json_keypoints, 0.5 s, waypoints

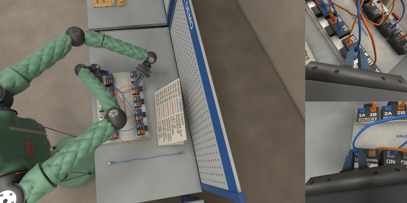R 633 401 963, 71 0 -70, -1 -100 0, 11. L 831 247 964, -61 -35 -71, -49 87 0, 11. Base. Camera 620 -321 2295, 18 27 -95, 92 -40 6
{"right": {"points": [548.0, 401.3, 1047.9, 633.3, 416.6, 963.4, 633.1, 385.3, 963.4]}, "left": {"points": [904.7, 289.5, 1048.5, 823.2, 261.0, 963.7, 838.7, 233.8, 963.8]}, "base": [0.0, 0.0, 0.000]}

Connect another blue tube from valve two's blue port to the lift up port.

{"right": {"points": [557.8, 398.2, 1042.0, 642.8, 408.3, 957.3, 642.8, 388.0, 957.2]}, "left": {"points": [895.0, 291.4, 1041.8, 816.1, 258.2, 957.1, 826.1, 240.6, 957.1]}}
